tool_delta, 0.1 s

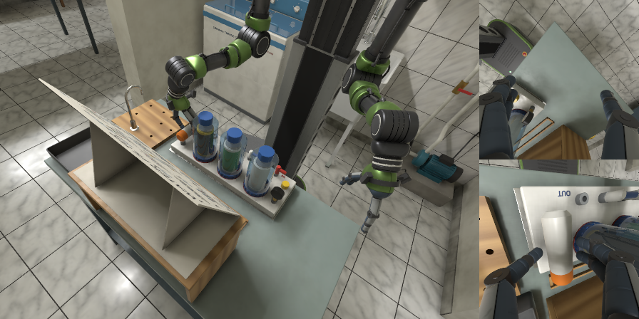R -123 657 700, 32 92 -23, 75 -40 -52, 51, tips 0 -34 145, 12 34 147, -12 34 146. L 393 541 337, 0 100 0, 4 0 -100, 126, tips 0 75 145, 12 -73 147, -12 -73 147. Base. Camera 750, 9 76 65, 99 -12 0

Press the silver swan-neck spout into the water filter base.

R500500499500500500501t500499500i500501499m500500499 L500500500500500499500t500500500i500500500m500500500 B500500500
